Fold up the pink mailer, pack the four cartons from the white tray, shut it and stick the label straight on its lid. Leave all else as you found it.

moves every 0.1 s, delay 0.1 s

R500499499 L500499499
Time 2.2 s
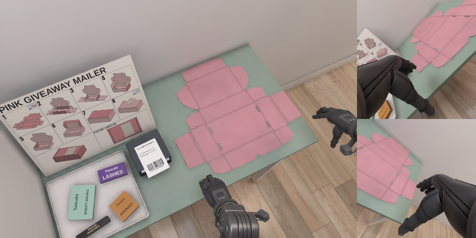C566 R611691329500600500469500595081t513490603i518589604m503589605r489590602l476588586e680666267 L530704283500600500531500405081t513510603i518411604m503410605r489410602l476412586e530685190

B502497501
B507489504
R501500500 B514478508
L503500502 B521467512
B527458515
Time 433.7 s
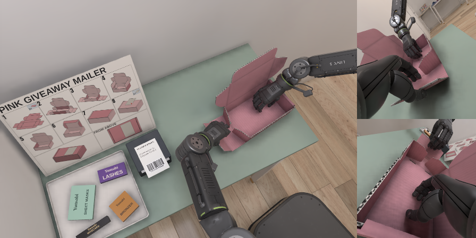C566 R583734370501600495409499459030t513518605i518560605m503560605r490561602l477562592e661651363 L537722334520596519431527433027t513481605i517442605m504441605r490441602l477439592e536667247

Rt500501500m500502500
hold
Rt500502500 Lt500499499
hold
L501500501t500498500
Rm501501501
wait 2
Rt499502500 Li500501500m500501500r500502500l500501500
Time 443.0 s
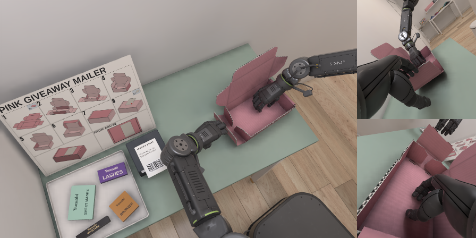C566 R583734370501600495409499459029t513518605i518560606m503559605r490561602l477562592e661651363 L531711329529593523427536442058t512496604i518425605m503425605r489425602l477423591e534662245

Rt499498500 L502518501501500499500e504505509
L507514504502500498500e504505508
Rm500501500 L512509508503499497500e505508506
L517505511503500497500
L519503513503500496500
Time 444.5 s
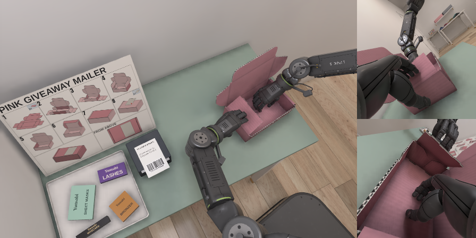C566 R583734370501600495409499459029t513518605i518560606m503559605r490561602l477562592e661651363 L553719344542584533434554447058t512496604i518426606m503425605r489425602l477423591e542673253

L516507510500500500500
L514508508499500501500
Rm500503501 L511508506
L508508504499500501500i501500500
L505506502
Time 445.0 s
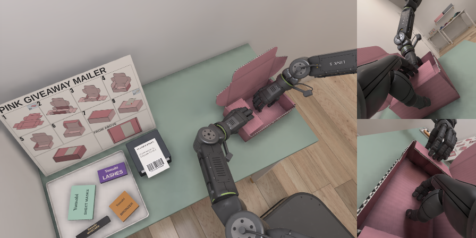C566 R583734370500600495409498459029t513518604i518560606m503560605r490561602l477562592e661651363 L558722348542584534435554447059t512496604i517425606m503425605r489425602l477423591e544675256

hold
Rt499499501
Li500501499
hold
L501501501t500498500i500499500r500501500l500502500
L499502503497501504500t500495500r500505500l500505501
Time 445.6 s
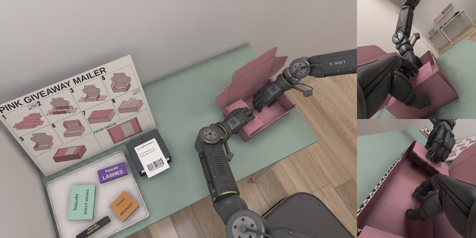C566 R583734370501600495409499459029t513519605i518560606m503560605r490561602l477562592e661651363 L559723348542585533434553447059t512496604i518425605m503425605r489425602l477424591e544675257

L497503505495502507500t500495500l500506500
Rm499503500 L495504507492503510500t500495500r500504500l500505500
L494505507491504511500t500496500r500500499l500504500
Rt499498500 L495506505492503511500t500496500l499505500
L495506501493502509500t500496500l499505500
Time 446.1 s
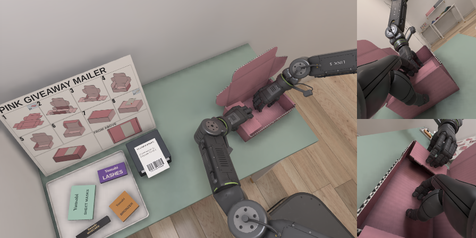C566 R583734370501600495409499459030t513519605i518560606m503562605r490561602l477562592e661651363 L557725350533592524427540445053t513490605i518424605m503424605r489428602l477432592e545672262

Rm500500501 L496507499494500508500t500496500r500500501l500505500
Rm501500501 L496507498495500507500t500496500m500501500l500505500
Rm501499501 L497507498496500506500t500497500m500501500l500505500
L498507497496500505500t500497500r500501500l500501500
Rt498498500 L498507497497500504500t500497500r500500499l499500500
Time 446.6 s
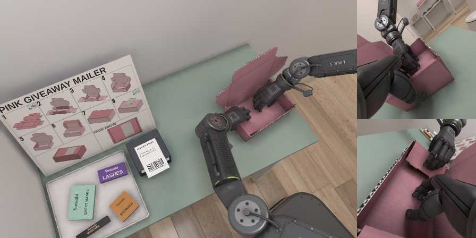C566 R583734370500600495409498459030t513518604i518560606m503562605r490561602l477562592e661651363 L555728350522596516422528444048t513484605i518424605m503424605r490427602l477437592e544670264

Rm500499500 L498507498497499504500t500497500r500499500l500501500
L500507499496500505500t500497500l500501500
Rm501499500 L501507500495500506500t500497500
L501507500495500506500t500497500
Rt498499501m501498501 L501507500495499506500t500497500l500502500
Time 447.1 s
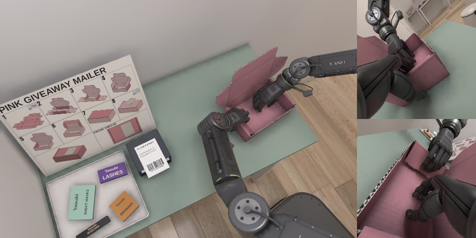C566 R583734370500600495409498459030t513518604i518560606m503561605r490561602l477562592e661651363 L555730349515598511420519443043t513480605i518424605m503424605r489426602l477434591e544669265

L500505499496499505500t500497500e499494505
Lt500497500
Rm500499500 L500501499499500501500t499497500
hold
Lt500498500
